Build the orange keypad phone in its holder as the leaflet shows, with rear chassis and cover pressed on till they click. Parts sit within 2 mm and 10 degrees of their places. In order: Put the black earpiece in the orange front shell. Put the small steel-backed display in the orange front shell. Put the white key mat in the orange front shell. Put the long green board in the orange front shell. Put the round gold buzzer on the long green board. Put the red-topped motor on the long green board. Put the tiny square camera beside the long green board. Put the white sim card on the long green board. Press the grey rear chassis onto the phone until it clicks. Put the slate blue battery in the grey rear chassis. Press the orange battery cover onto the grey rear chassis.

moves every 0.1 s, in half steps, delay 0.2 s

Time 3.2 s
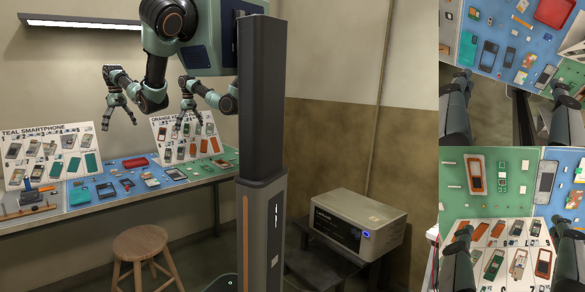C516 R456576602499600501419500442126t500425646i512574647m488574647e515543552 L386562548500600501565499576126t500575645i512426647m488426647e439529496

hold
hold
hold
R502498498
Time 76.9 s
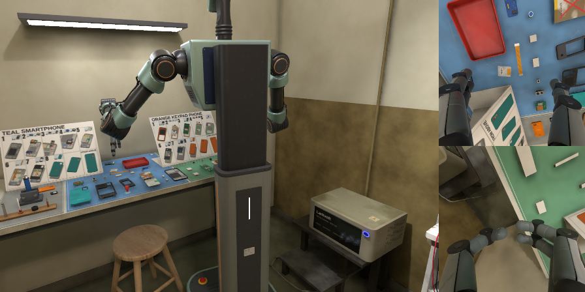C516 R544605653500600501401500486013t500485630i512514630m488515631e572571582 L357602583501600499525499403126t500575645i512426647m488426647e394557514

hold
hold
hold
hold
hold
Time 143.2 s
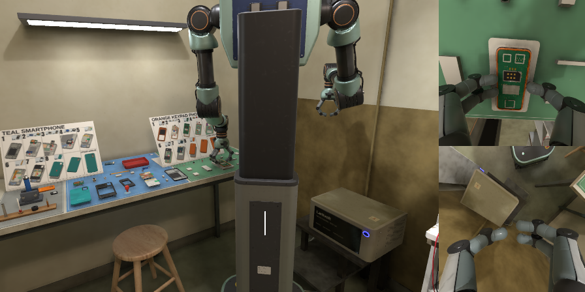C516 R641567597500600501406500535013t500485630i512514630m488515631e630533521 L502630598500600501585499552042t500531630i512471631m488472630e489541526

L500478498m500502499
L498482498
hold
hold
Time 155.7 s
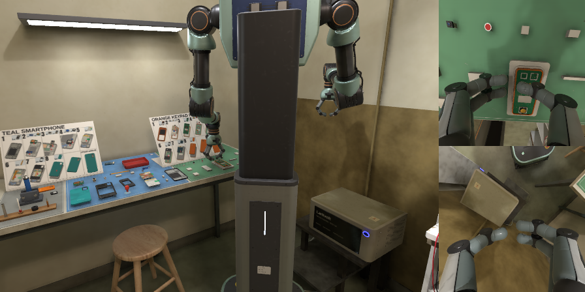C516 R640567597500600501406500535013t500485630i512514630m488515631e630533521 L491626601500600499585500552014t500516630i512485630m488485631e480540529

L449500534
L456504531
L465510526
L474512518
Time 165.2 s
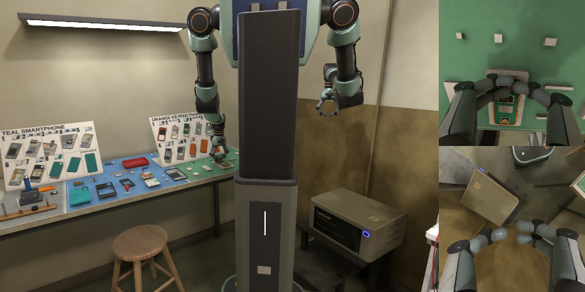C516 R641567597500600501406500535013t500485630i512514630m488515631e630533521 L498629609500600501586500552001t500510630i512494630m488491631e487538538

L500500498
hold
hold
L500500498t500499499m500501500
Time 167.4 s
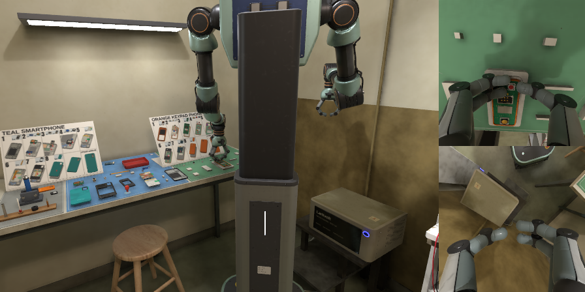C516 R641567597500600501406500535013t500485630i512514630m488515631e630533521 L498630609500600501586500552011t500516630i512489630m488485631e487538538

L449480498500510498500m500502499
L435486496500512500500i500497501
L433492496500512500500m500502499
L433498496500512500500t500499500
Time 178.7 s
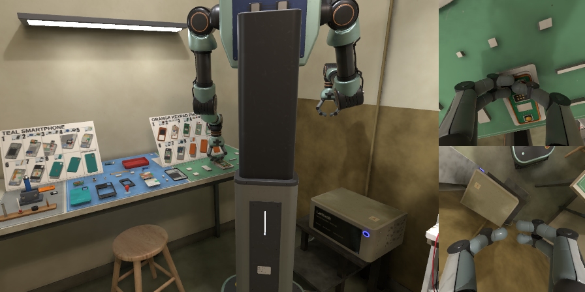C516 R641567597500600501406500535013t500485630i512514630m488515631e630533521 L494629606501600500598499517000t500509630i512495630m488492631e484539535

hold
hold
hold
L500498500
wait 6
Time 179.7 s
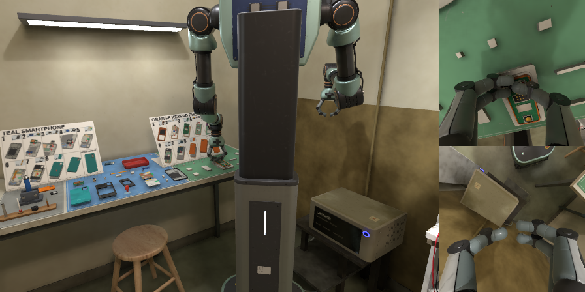C516 R641567597500600501406500535013t500485630i512514630m488515631e630533521 L494629607501600500599499517000t500509630i512495630m488492631e485539535

hold
L499500496
hold
hold
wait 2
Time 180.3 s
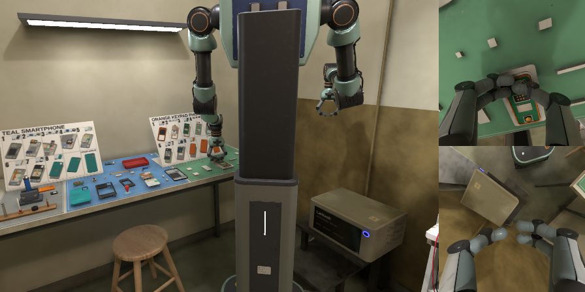C516 R641567597500600501406500535013t500485630i512514630m488515631e630533521 L494629607501600501599499517000t500509630i512495630m488492631e485539535

Lt500499499m500504497
hold
hold
hold
hold
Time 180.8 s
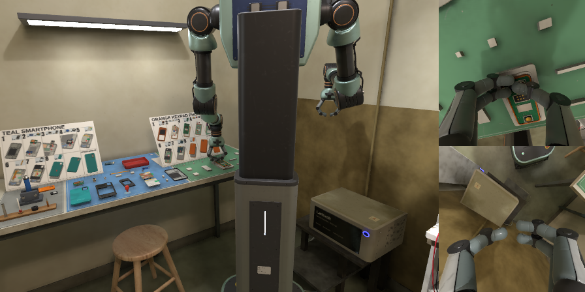C516 R641567597500600501406500535013t500485630i512514630m488515631e630533521 L494629606501600500598499517000t500509629i512495630m488492631e485539535

L500500498
hold
hold
hold
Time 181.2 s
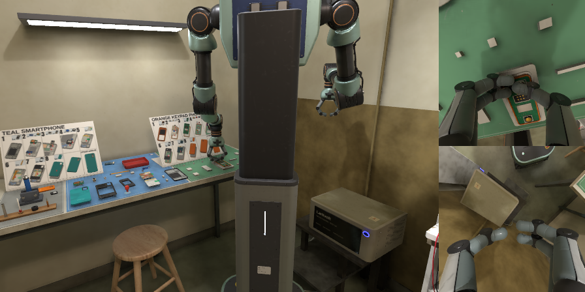C516 R641567597500600501406500535013t500485630i512514630m488515631e630533521 L494630606501600500598499517000t500509629i512495630m488492630e485539535

hold
hold
L498500500
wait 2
L500500500
hold
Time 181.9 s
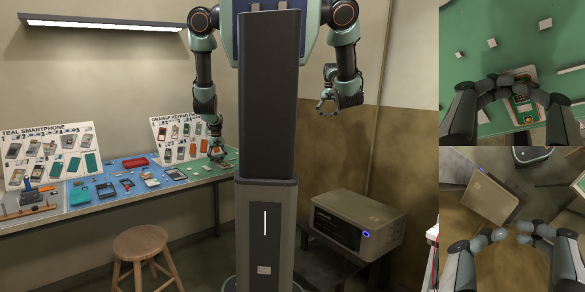C516 R641567597500600501406500535013t500485630i512514630m488515631e630533521 L494630607501600500598499517000t500509629i512495630m488492630e485539535

hold
hold
Lt500499500m500503499
Lm500501500
Lt500501500m500499500
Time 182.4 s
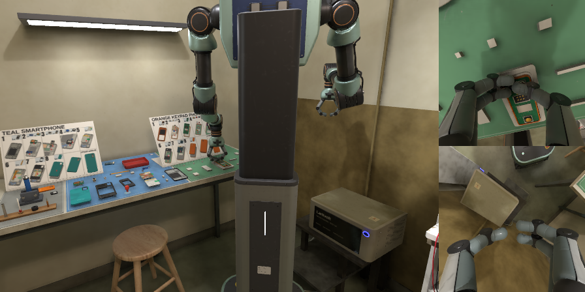C516 R641567597500600501406500535013t500485630i512514630m488515631e630533521 L494630607501600500599499517000t500509629i512495630m488492630e485539536

Lt500502500i500498500m500498500
Lt500504500i500496500m500497500
Lt500505500i500495500m500495500
Lt500505501i500496500
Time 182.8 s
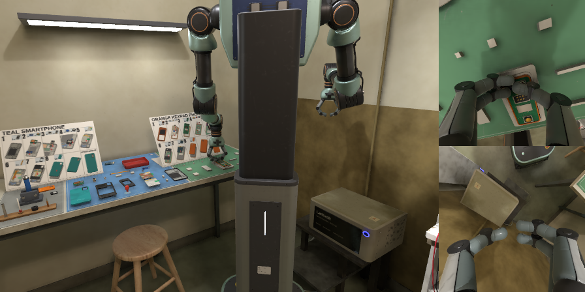C516 R641567597500600501406500535013t500485630i512514630m488515631e630533521 L494630607501600500599499517000t500509629i512495630m488491630e485539536

Lt500505501m500496500
hold
Li500499500
Lt500503502m500501500
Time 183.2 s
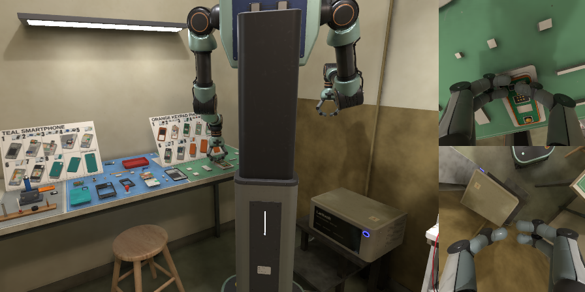C516 R641567597500600501406500535013t500485630i512514630m488515631e630533521 L494630607501600500599499517008t500513628i512490630m488487630e485539536

Lm500501500
hold
hold
Lt500501502
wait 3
L498498498
L498480498
L497458496500502500500
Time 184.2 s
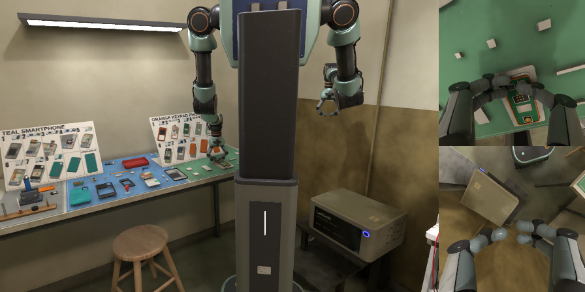C516 R641567597500600501406500535013t500485630i512514630m488515631e630533521 L494629607501600501599499517010t500515629i512489630m488487630e485539536

L493448493500512500500t500499499i500498500
L484450486500522500500
L468456479500528500500i500498501
L453462471498532500500t500499500
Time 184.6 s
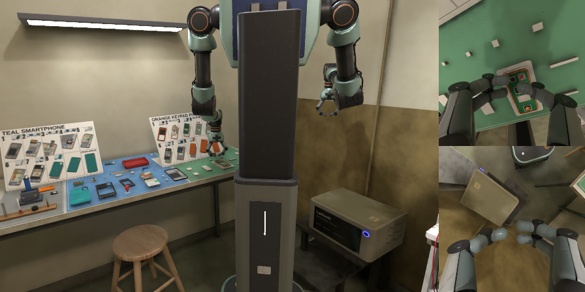C516 R641567597500600501406500535013t500485630i512514630m488515631e630533521 L493622606501600501599499512011t500516630i512489630m488487630e483540532

L444470462498534500500i500499501
L439476459498534500500
L437482457498534500500
L440486463500532500500
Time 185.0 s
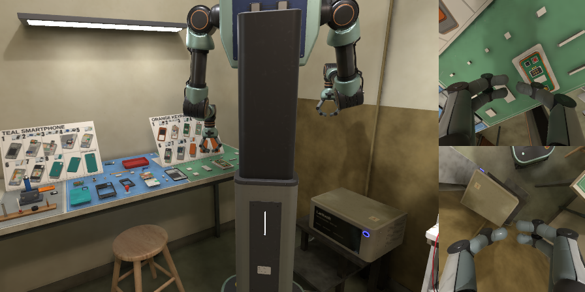C516 R641567597500600501406500535013t500485630i512514630m488515631e630533521 L484615600501600500599499489011t500515629i512487631m488487630e475540525

L446490464500532500500
L448490463500534500500
L450492463500534500500
L448492463500534500500
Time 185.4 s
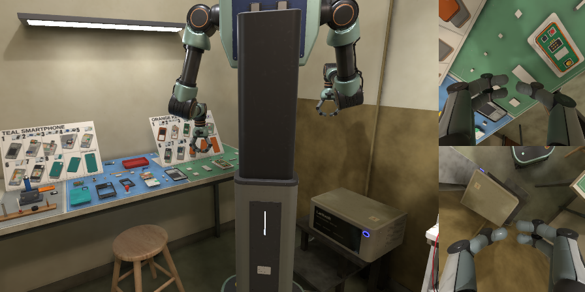C516 R640567597500600501406500535013t500485630i512514630m488515631e630533521 L471612592500600499594500466011t500514629i512487631m488487630e463538517

L446492466500532500500
L443492468500532500500
L443494468500532500500
L442496466500532500500
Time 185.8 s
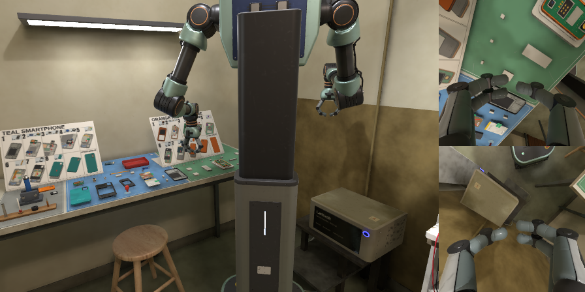C516 R640567597500600501406500535013t500485630i512514630m488515631e630533521 L460611585500600499583500445011t500514629i512487631m488487630e451533511

L442494464500532500500
L442492462500534500500
L441494460500534500500
L441498460500534500500
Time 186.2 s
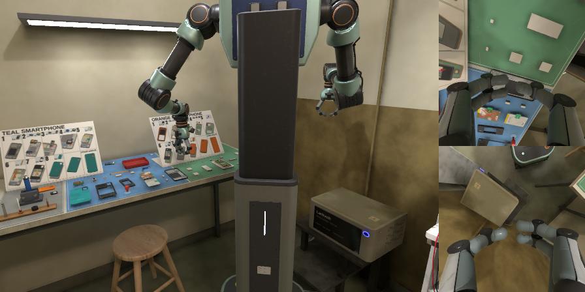C516 R640567597500600501406500535013t500485630i512514630m488515631e630533521 L448610578500600499568500427011t500514629i512487631m488487630e438525507

L441498460500532500500
L442496462500532500500
L441494460500534500500
L439496461500534500500
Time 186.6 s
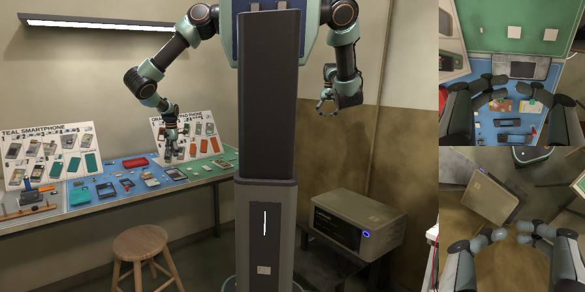C516 R640567597500600501406500535013t500485630i512514630m488515631e630533521 L437609572500600499552500414011t500514629i512487631m488487630e427514503

L439496459500534500500
L437496457500532500500
L434496455500532500500
L432496454500532500500
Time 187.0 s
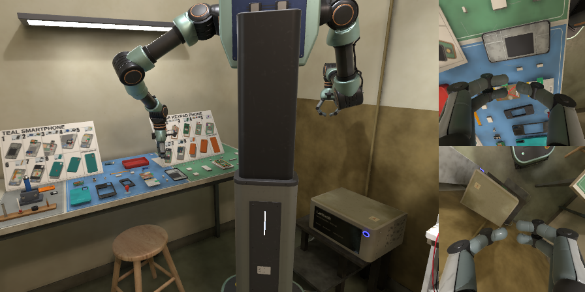C516 R640567597500600501406500535013t500485630i512514630m488515631e630533521 L422609563500600499527500404011t500514629i512487631m488487630e417501503

L434498453500532500500
L434498451500534500500
L434498451500534500500
L432496452500534500500
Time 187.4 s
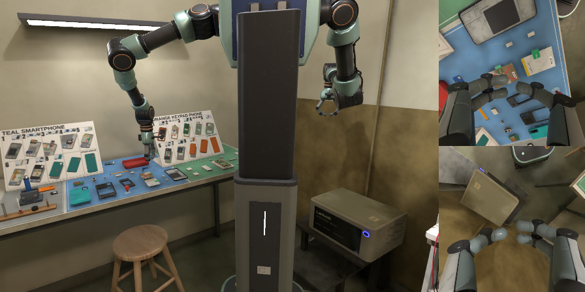C516 R640567597500600501406500535013t500485630i512514630m488515631e630533521 L408609554500600499504499400011t500514629i512487631m488487630e411488506

L427496448500534500500
L427496448500532500500
L428498450500532500500
L428498454500534502500
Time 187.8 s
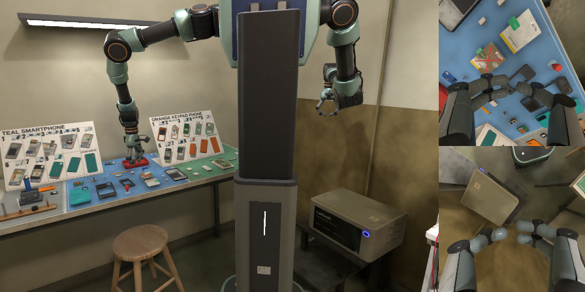C516 R640567597500600501406500535013t500485630i512514630m488515631e630533521 L393609545500600500480500402011t500514629i512487631m488487630e409481509

L432498456500532502500
L444498462500526500500
L459498470500520500500
L470500478500514500500
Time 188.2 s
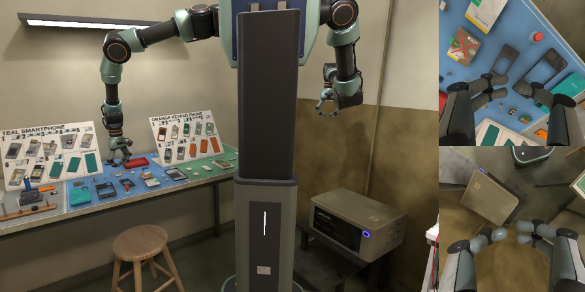C516 R640567597500600501406500535013t500485630i512514630m488515631e630533521 L380609537499600500461500408011t500514629i512487631m488487630e409481506

hold
L497498496
L502496498500502502500
hold
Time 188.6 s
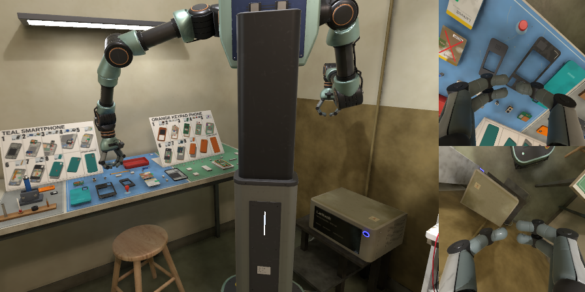C516 R640567597500600501406500535013t500485630i512514630m488515631e630533521 L374609533500600500452500412011t500514629i512487631m488487630e410485503

hold
hold
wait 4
B502502497
B508509490
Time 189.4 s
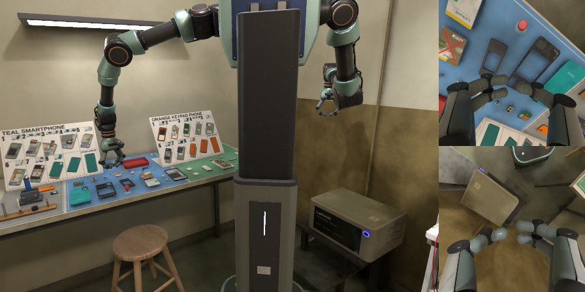C516 R640567597500600501406500535013t500485630i512514630m488515631e630533521 L374609533499600500452500413011t500514629i512487631m488487630e410484504

B517520480
B527531469
B535539461
B542545453
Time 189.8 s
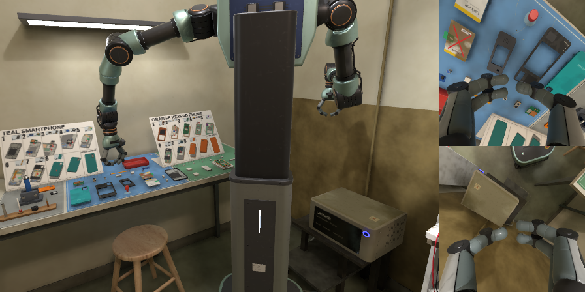C516 R641567596500600502408499539013t500485630i512514630m488515631e628533522 L372608543499600501448500414011t500514629i512487631m488487630e408484511

L497504509 B544547451
B545549449
B543547451
B538541456
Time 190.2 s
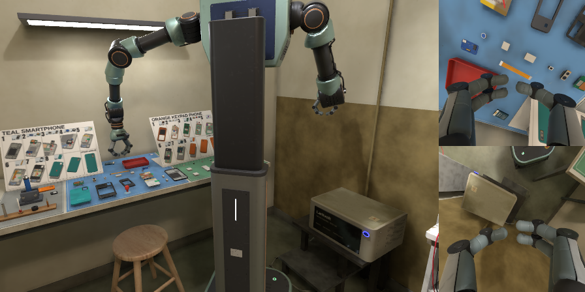C516 R638567603500600501413500549013t500485630i512514630m488515631e618533530 L366609581499600500439500421011t500514629i512487631m488487630e397484546

L503494493500500500500 B532535462
B524527471
B515517482
B507508492
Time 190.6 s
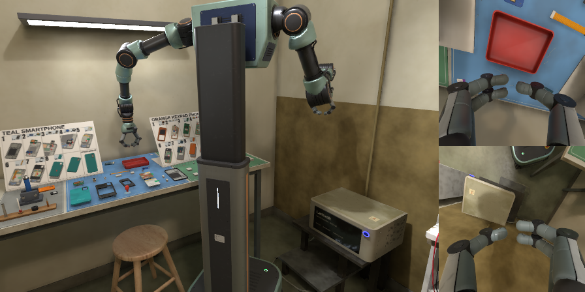C516 R638567610500600501421500561013t500485630i512514630m488515631e608533539 L365609626499600499428499430011t500514629i512487631m488487630e392484584

hold
hold
hold
hold
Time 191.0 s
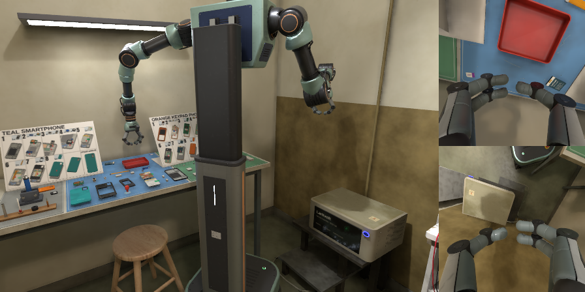C516 R639567610500600501422500562013t500485630i512514630m488515631e606533541 L366609632499600500427499432011t500514629i512487631m488487630e391483593

hold
hold
hold
hold
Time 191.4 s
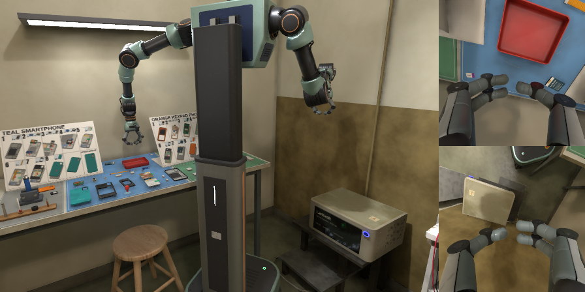C516 R639567610500600501422500562013t500485630i512514630m488515631e606533541 L366609632499600500427499432011t500514629i512487631m488487630e391484593

hold
hold
R500504498 L500504498
R500518500e498518502 L500518500e502522498
